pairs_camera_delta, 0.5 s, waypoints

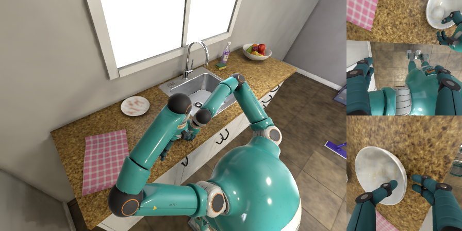R 59 107 915, -34 44 83, 71 70 -8, 30, tips 0 -23 144, 12 24 146, -12 24 146. L 8 124 647, -5 67 74, 77 -45 45, 126, tips 0 75 145, 12 -74 147, -12 -74 147. Camera 1722, 5 -67 -74

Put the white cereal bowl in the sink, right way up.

R: position x=-4 y=+9 z=+14 rotation rx=+0.0 ry=-0.1 rz=+0.0 grip=+6 thumb thumb_x=+0 thumb_y=-4 thumb_z=+2 index index_x=+0 index_y=+2 index_z=+1 middle middle_x=+0 middle_y=+2 middle_z=+1 | L: position x=+0 y=+0 z=+0
